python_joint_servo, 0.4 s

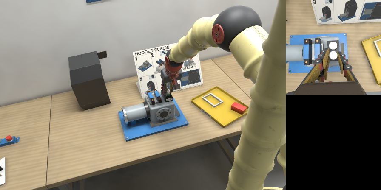R joints -26 31 30 72 -4 25 8, 730 328 202, 35 13 -93, 36 -93 0, 25. Torso joints 379. Base. Camera -212 300 969, 76 13 -64, 10 -99 -9
arm.servo_j([-0.449, 0.541, 0.516, 1.263, -0.076, 0.431, 0.147])
arm.gripper.move(0.025)
torso.move(0.379)
base.move(0.000, 0.000, 0.000)

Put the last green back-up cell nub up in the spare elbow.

arm.servo_j([-0.448, 0.551, 0.520, 1.260, -0.074, 0.421, 0.146])
arm.gripper.move(0.016)
